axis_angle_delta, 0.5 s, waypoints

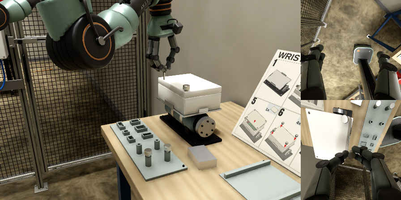R 455 -278 221, 12 -1 -99, -94 33 -12, 9, tips 0 -13 145, 12 11 146, -12 15 146. L 547 297 242, 0 0 -100, 0 -100 0, 126, tips 0 75 145, 12 -74 147, -12 -74 147. Base. Camera -179 -666 384, 77 54 -34, 57 -82 -1

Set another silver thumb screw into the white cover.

right position: 8.4 -0.1 0.5; rotation: 0.15 0.99 0.01 4.2; gripper: 0.0; thumb: 0.0 1.4 -0.6; index: 0.0 -0.9 -0.3; middle: 0.0 -1.4 -0.6
left position: 0.0 0.0 0.0
base: 0.0 0.0 0.0
